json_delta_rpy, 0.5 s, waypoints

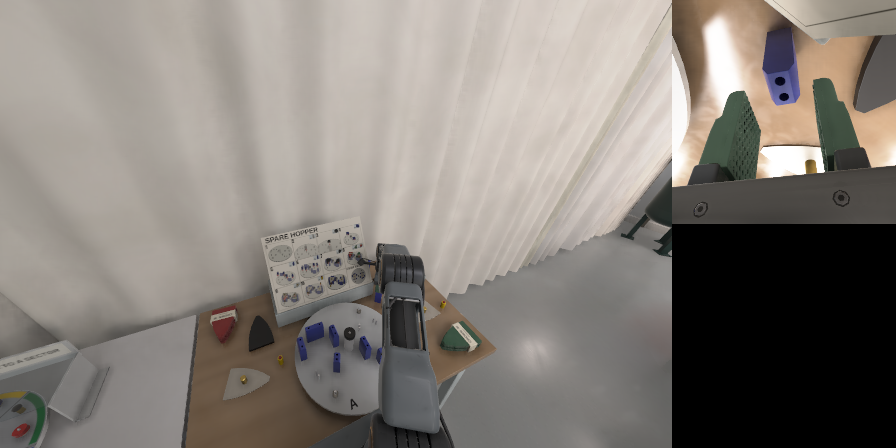R 565 -307 897, 1 0 -100, 74 -68 1, 39. Base. Camera 22 132 1643, 78 -33 -54, -39 -92 0

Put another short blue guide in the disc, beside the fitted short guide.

{"arm": {"position": {"x": -1.1, "y": -0.8, "z": -45.5}, "rotation": {"roll": 0.2, "pitch": 0.5, "yaw": 0.5}}, "base": {"forward": -0.2, "left": 0.0, "turn_left": 0.0}}
